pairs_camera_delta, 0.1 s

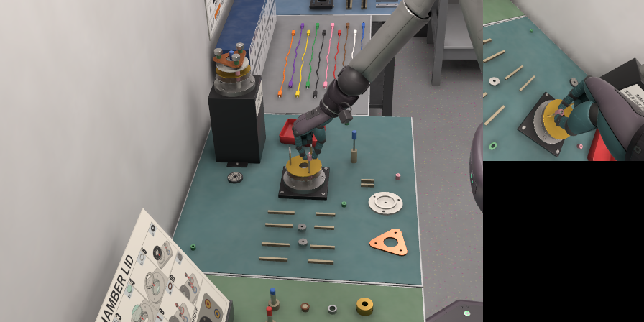R 175 -16 1764, 8 80 59, -100 5 7, 2, tips 15 34 124, 16 57 126, 6 45 62, -10 42 56, -22 42 51. Base. Camera 1180, -8 -80 -60

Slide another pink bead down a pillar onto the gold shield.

position x=+0 y=+0 z=-1 grip=+5 thumb thumb_x=+0 thumb_y=-5 thumb_z=+0 index index_x=-1 index_y=+4 index_z=+0 middle middle_x=+0 middle_y=+0 middle_z=+0 ring ring_x=+0 ring_y=+0 ring_z=+0 little little_x=+1 little_y=-1 little_z=+1 | base forward=+0 left=+0 turn_left=+0.0
